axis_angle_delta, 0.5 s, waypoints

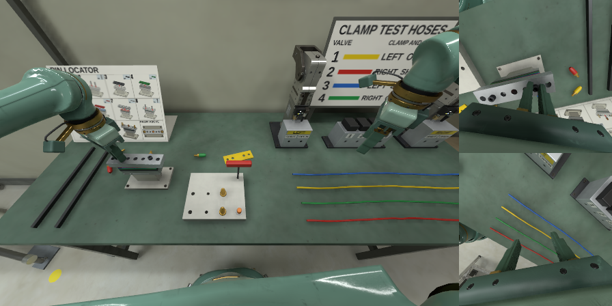R 402 -404 201, 0 -1 -100, 69 -72 0, 61. L 470 300 135, 0 0 -100, 56 83 0, 12. Base. Camera 150 -8 500, 63 -6 -77, -9 -100 0

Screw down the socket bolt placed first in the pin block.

right position: 0.0 0.0 0.0; rotation: 0.56 -0.72 -0.39 0.1
left position: -0.1 0.1 0.0; rotation: 0.00 0.00 -1.00 30.7; gripper: 2.8
base: 0.0 0.0 0.0
